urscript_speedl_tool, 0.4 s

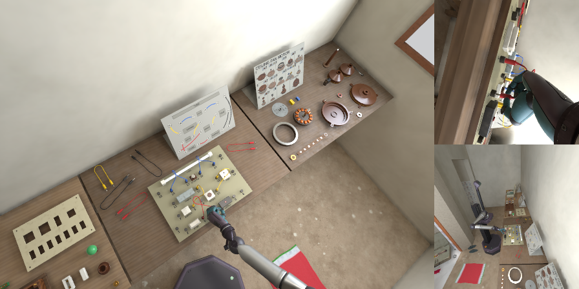R 113 1268 198, 14 48 86, -98 -3 18, 0, tips 16 35 106, 19 55 108, 7 45 63, -10 43 56, -22 42 51. Base. Camera 1323, 8 91 40, 100 -9 0

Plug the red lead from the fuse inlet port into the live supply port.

speedl(in_tool([0.007, 0.001, 0.005, 0.00, 0.00, 0.00]), a=5)
rq_move(255)
set_thumb([0.000, 0.000, 0.000])
set_index([0.000, 0.000, 0.000])
set_middle([0.000, 0.000, 0.000])
set_ring([0.000, 0.000, 0.000])
set_little([0.000, 0.000, 0.000])
set_base([0.000, 0.000, 0.000])
